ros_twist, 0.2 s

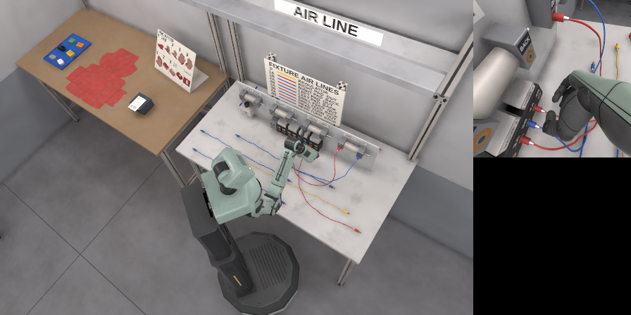R 537 359 85, 17 60 -79, 52 -73 -44, 11, tips 22 35 129, 23 78 130, 8 52 89, -13 48 80. Base. Camera 40 -617 1925, 4 51 -86, 93 -33 -15

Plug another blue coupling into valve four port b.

twist: {linear: {x: -0.138, y: 0.003, z: 0.088}, angular: {x: -0.04, y: -0.16, z: 0.53}}
gripper: {position: 0.012}
thumb: {thumb_x: 0.005, thumb_y: 0.000, thumb_z: 0.000}
index: {index_x: 0.000, index_y: 0.000, index_z: 0.000}
middle: {middle_x: 0.000, middle_y: 0.000, middle_z: 0.000}
ring: {ring_x: 0.000, ring_y: 0.000, ring_z: 0.000}
cmd_vel: {linear: {x: 0.000, y: 0.000}, angular: {z: 0.00}}
